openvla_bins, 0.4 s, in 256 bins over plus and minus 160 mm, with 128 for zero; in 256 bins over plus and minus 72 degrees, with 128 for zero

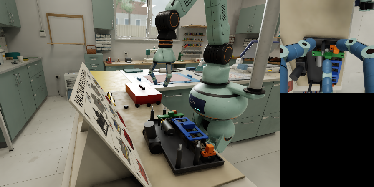R 101 -51 669, -2 94 33, 98 9 -20, 39, tips 0 -30 147, 22 13 147, -24 13 147. Base. Camera 353, 2 -94 -33

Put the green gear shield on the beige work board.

143 185 86 129 96 118 0 128 141 122 110 117 118 145 118 118 128 128 128
